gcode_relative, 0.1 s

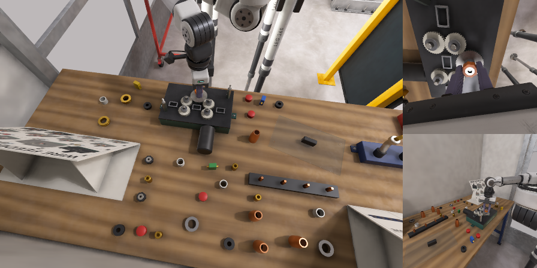R 489 -129 88, 0 0 -100, -96 -28 0, 26. Base. Camera 911 -53 609, -44 -7 -90, -16 99 0

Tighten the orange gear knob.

G91 G1 X0.0 Y0.0 Z0.0 A0.0 B0.0 C0.0 S38.3
